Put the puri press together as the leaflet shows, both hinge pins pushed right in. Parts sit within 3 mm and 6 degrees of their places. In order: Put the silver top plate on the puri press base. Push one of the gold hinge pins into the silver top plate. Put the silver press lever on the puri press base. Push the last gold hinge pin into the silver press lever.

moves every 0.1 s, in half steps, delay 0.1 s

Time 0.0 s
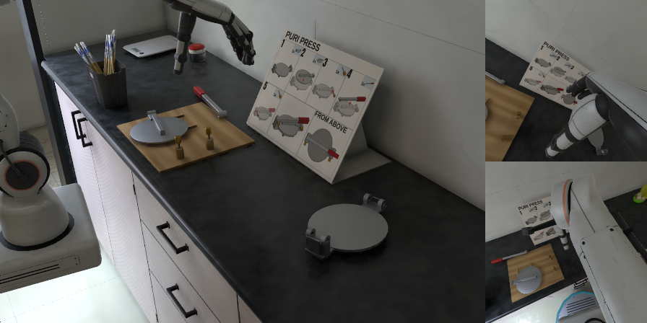C529 R476624599500600500593500537136t521485675i530648677m506649678r482650673l460647646e353571539

hold
R498500499t500506501i500494501m500494500r500494500l500496502
R495502503t500511501i500489501m500488500r500488500l500492504
R492504506t500511501i500488501m500488500r500488500
R490504512t500512500i500489500m500488500r500488500
R486506519t500512500i500489500m500488500r500488500l501497502
R481510524t500512500i500490500m500488500r500488500l501496502
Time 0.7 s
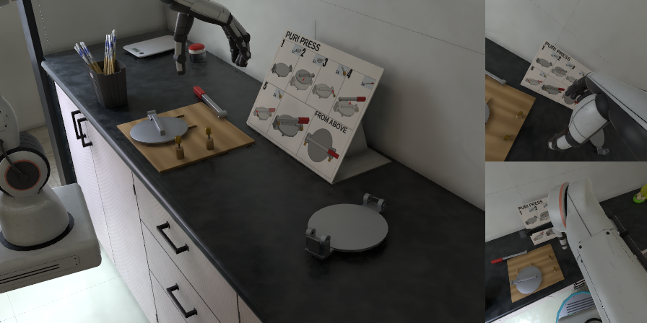C529 R474625602500600500593500537112t521500677i530632678m506634678r482634673l460639650e352571538

R475512528t500512500i500489500m500488500r500488500
R472512532t500512500i500489500m500488500r500488500l500494503
R468514539t500510500i500489500m500488500r500488500l500493503
R464518544500502500500t500510500i500489500m500488500r500488500l500491503
R461522547t500509500i500488500m500488500r500488500l500489502
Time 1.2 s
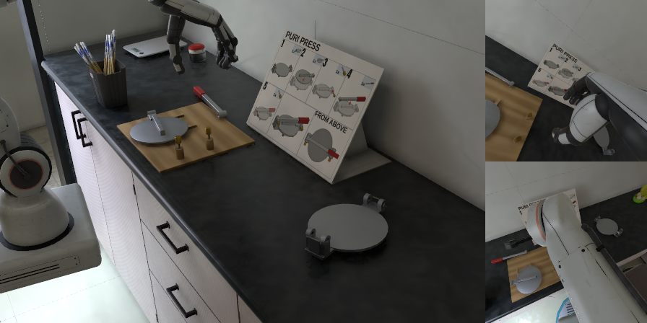C529 R466629611500600500593500536075t521518677i530615678m506614678r482614673l461630654e352571535

R460522547t500509500i500488500m500488500r500488500l500488501
R460522545t500509500i500494500m500495500r500495500l500489500
R462522545t500509500i500494500m500495500r500496500l500490499
R461522547t500504499i500495499m500498499r500498500l500488499
R462522545t500499500i500497500m500498500l500501500
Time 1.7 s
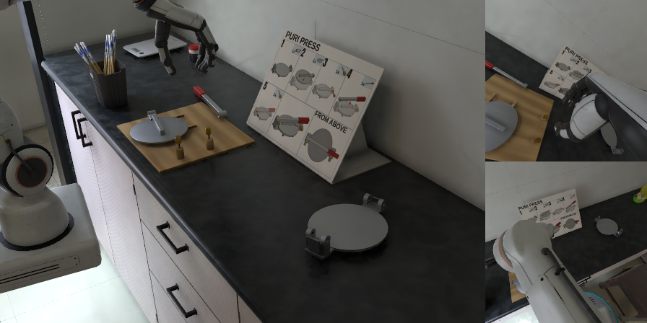C529 R456635624501600499593500536048t521532677i530601678m506601678r482601673l461611655e356571532

R460522545502502501500t500499500i500499500l500498500
R462524545t501510499i500495499m500498500l500495500
R462526545t500502500i501500500m500499500l500498500
R462526545t500504500i500499500m500498500l500496500
R461526543t499497501i500503501m500501501
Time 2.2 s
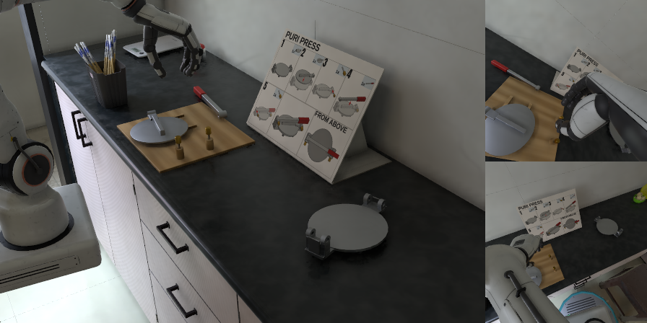C529 R445642638501600499594499534040t522536676i530597678m506599678r482600673l461606655e361570534

R461528543501500502500m500501500
R461530541
R462530539
R463536535
R466544530
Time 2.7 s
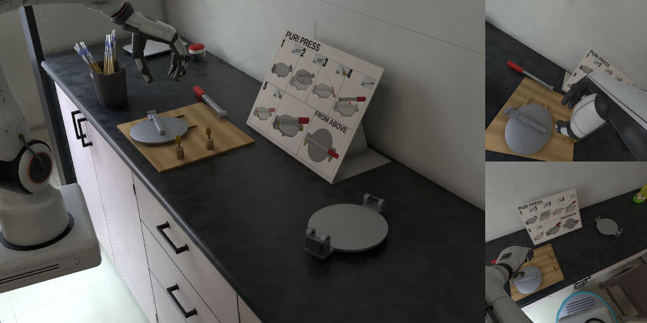C529 R434650650501600499594500534044t521534677i530599678m506599678r482600673l461603655e365569540

R473550521
R479554515
R485554510
R490550505
R493546502
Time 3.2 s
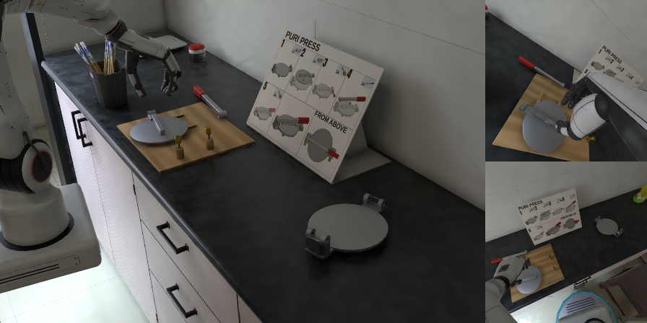C529 R428665655500600499594500534044t521534677i530599678m506599678r482600673l461603655e368569546

R496540499
R499532498
R500522500
R501516498
R501510498
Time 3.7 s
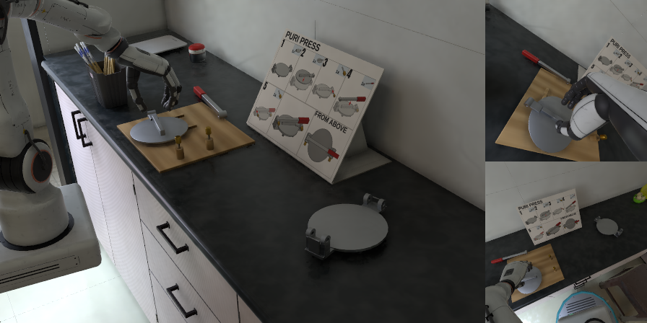C529 R427675656500600500594500535044t521534677i530599678m506599678r482600673l461603655e369569549

R501504498
hold
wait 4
R501496496
hold
hold
